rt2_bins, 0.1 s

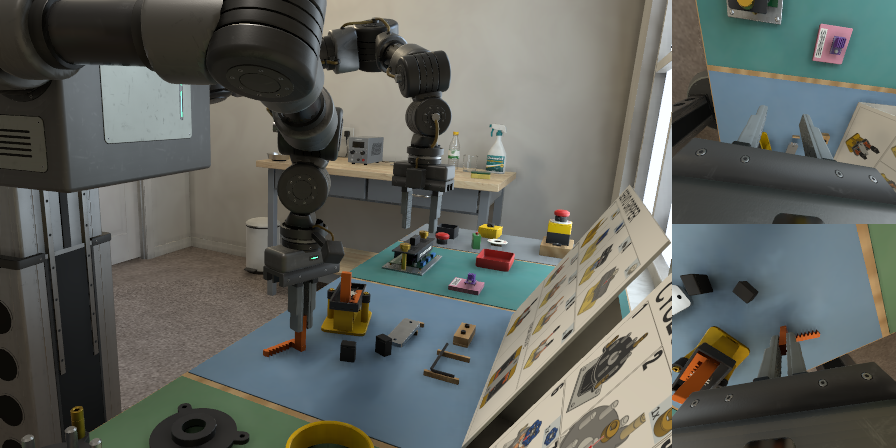R 410 -31 48, 0 0 -100, -47 -88 0, 9. L 540 271 150, 0 0 -100, 96 -27 0, 46. Base. Camera 654 -676 361, -28 93 -23, 95 30 4

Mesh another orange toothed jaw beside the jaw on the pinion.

0 128 128 135 128 128 128 255 128 128 128 128 128 128 149 128 128 128
